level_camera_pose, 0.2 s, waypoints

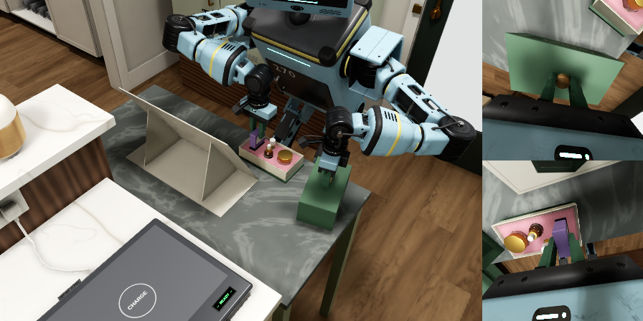R 52 927 1076, 0 100 0, -77 0 63, 23. L 249 922 863, 0 100 0, 39 0 92, 25. Base. Camera 1022, 0 70 71, 100 0 0
R513732519500600500423500563023 L562730466500600500539500592025 B500500500

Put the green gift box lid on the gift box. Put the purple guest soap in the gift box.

R513733519500600500423500563010 L562730466499600501538500592010
